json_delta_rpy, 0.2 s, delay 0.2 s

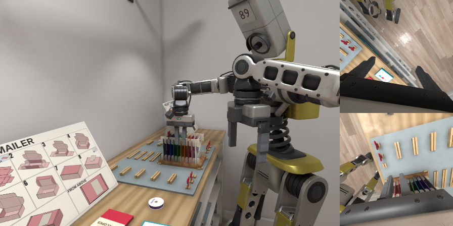R 373 -131 163, 0 -1 -100, 81 -59 0, 18. L 319 240 251, 0 0 -100, 0 100 0, 110. Base. Camera 639 680 441, -26 -95 -17, -96 27 -2

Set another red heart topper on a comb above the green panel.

{"right": {"position": {"x": -7.1, "y": 24.8, "z": -26.3}}}
